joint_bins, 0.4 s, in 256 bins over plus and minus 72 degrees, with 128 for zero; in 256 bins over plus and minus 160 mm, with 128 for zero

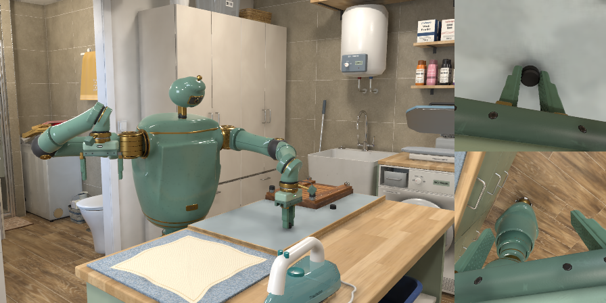R joints 99 102 -59 133 -127 147 -173, 268 -420 212, 0 0 -100, -50 -87 0, 110. L joints 94 13 -90 54 120 -105 88, 624 119 32, 0 0 -100, 24 -97 0, 25. Torso joints 288. Base. Camera 1649 -880 497, -81 58 -14, 58 81 0

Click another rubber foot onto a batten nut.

128 128 128 128 128 128 128 255 132 129 129 129 132 123 131 0 128 128 128 128
